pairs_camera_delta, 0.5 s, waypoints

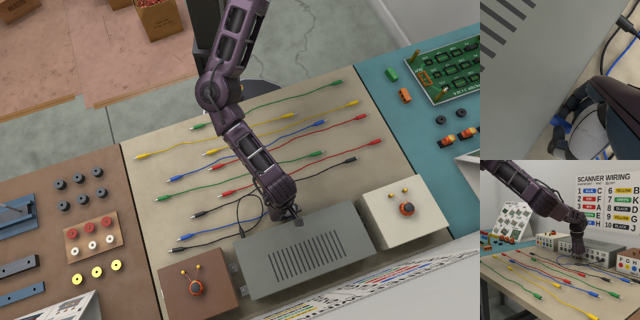R 151 152 939, 70 17 69, -67 46 57, 1, tips 12 29 89, 16 47 91, 5 38 53, -8 36 47, -19 35 43. Base. Camera 965, -5 -36 -93

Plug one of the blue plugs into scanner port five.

position x=+5 y=+9 z=-5 rotation rx=-0.1 ry=+0.1 rz=-0.2 grip=-1 thumb thumb_x=+6 thumb_y=+16 thumb_z=-8 index index_x=+3 index_y=-14 index_z=-9 middle middle_x=+0 middle_y=+0 middle_z=+1 ring ring_x=+0 ring_y=+0 ring_z=+0 little little_x=+0 little_y=+0 little_z=+0 | base forward=+0 left=+0 turn_left=+0.0
